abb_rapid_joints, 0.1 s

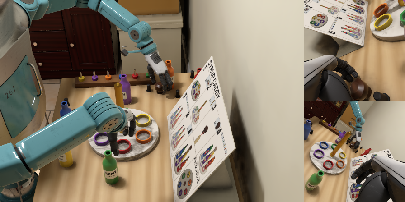R joints 92 43 -76 89 110 -72 -40, 510 -146 247, 0 0 -100, 11 99 0, 59, tips 15 10 124, 21 84 125, 4 84 125. L joints 61 72 -79 95 84 -32 -20, 494 379 36, 5 7 -100, -80 60 0, 60, tips 15 -10 124, 24 -84 125, 6 -85 125. Torso joints 323. Base. Camera 789 -874 1026, -20 74 -64, 97 23 -4
T_ROB_R: MoveAbsJ [92.2,43.0,-76.3,89.0,109.8,-71.5,-39.8], vmax, fine, tool0;
T_ROB_R: g_MoveTo 59.3;
T_ROB_R: Set_thumb [15.3,9.6,124.1];
T_ROB_R: Set_index [21.1,83.7,125.4];
T_ROB_R: Set_middle [4.1,84.0,125.1];
T_ROB_L: MoveAbsJ [61.4,72.0,-78.6,94.6,84.4,-32.1,-19.9], vmax, fine, tool0;
T_ROB_L: g_MoveTo 59.7;
T_ROB_L: Set_thumb [14.9,-10.1,124.4];
T_ROB_L: Set_index [23.8,-84.4,125.3];
T_ROB_L: Set_middle [6.3,-85.1,125.3];
Set_torso [323.4];
Set_base [0.0,0.0,0.0];

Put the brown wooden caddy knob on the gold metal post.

T_ROB_R: g_MoveTo 59.8;
T_ROB_R: Set_thumb [15.1,10.1,124.1];
T_ROB_R: Set_index [21.0,83.9,125.4];
T_ROB_R: Set_middle [4.1,83.9,125.1];
T_ROB_L: MoveAbsJ [61.1,71.8,-78.6,94.3,84.3,-31.8,-20.0], vmax, fine, tool0;
T_ROB_L: g_MoveTo 60.0;
T_ROB_L: Set_thumb [14.9,-9.1,124.3];
T_ROB_L: Set_index [23.8,-83.8,125.3];
T_ROB_L: Set_middle [6.1,-85.0,125.3];
Set_base [0.1,0.0,0.0];
